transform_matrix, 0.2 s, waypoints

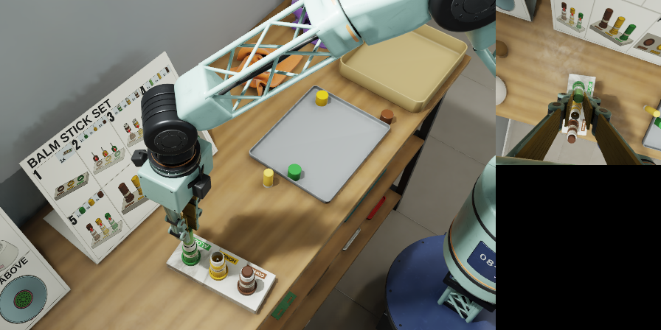R 640 -563 166, 0 0 -100, -99 -15 0, 22. Camera 1027 -110 1194, -47 -35 -81, -61 79 1
matrix: 0.151 -0.989 0.001 0.640 -0.989 -0.151 0.001 -0.563 -0.001 -0.001 -1.000 0.166; gripper: 0.022

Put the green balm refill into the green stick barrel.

matrix: 0.151 -0.989 -0.001 0.639 -0.989 -0.151 0.000 -0.562 0.000 0.001 -1.000 0.160; gripper: 0.000
